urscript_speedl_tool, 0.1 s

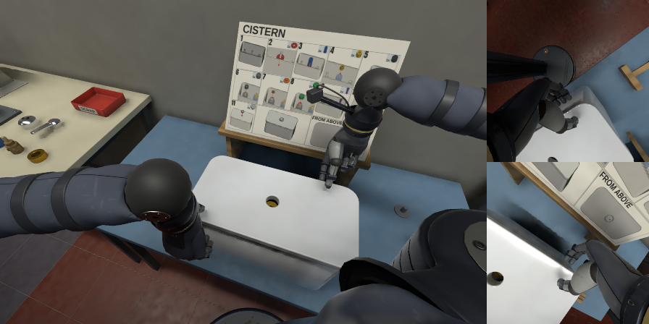R 202 426 310, -23 75 -62, 23 66 72, 40, tips 15 20 125, 24 75 126, 6 75 125, -10 41 63, -22 39 57. L -97 429 204, 21 73 65, 25 -68 68, 39, tips 15 -20 124, 21 -73 125, 4 -74 125, -12 -74 122, -27 -76 109. Base. Head -26 49. Camera 668, 0 76 65, 100 0 0

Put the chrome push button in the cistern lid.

speedl(in_tool([0.000, 0.000, 0.000, 0.00, 0.00, 0.00]), a=5) # right
rq_move(152) # right
set_thumb([0.000, 0.000, 0.000]) # right
set_index([0.000, 0.000, 0.000]) # right
set_middle([0.000, 0.000, 0.000]) # right
set_ring([0.001, 0.002, 0.015]) # right
set_little([0.000, 0.000, 0.000]) # right
speedl(in_tool([0.000, 0.000, 0.000, 0.00, 0.00, 0.00]), a=5) # left
rq_move(152) # left
set_thumb([0.000, 0.000, 0.000]) # left
set_index([0.000, 0.000, 0.000]) # left
set_middle([0.000, 0.000, 0.000]) # left
set_ring([0.000, 0.000, 0.000]) # left
set_little([0.000, 0.000, 0.000]) # left
set_base([0.000, 0.000, 0.00])
set_head([0.00, 0.00])
